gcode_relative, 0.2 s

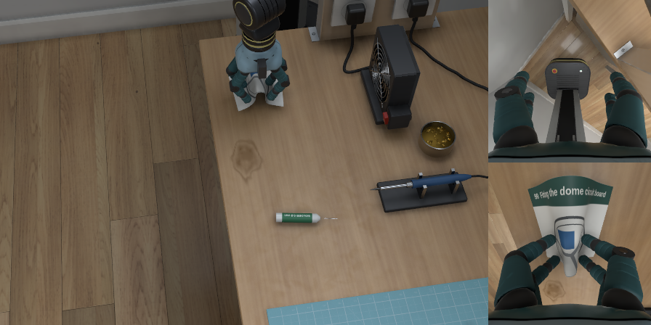R 214 -521 27, 0 0 -100, 72 69 0, 35, tips 18 -27 130, 19 24 130, -19 22 130, -19 -23 130. L 347 -17 101, 0 0 -100, 0 -100 0, 112, tips 19 66 131, 19 -66 131, -19 -66 131, -19 66 131. Camera 732 -1248 1121, -33 44 -83, 80 60 -1

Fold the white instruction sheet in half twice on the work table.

T1 G91 G1 X0.1 Y0.2 Z2.3 A0.0 B0.0 C0.0 S27.9
T1 M100 (thumb) 0.0 2.5 0.1
T1 M100 (index) 0.0 -1.7 0.1
T1 M100 (middle) 0.0 -3.1 -0.2
T1 M100 (ring) 0.0 3.2 0.2
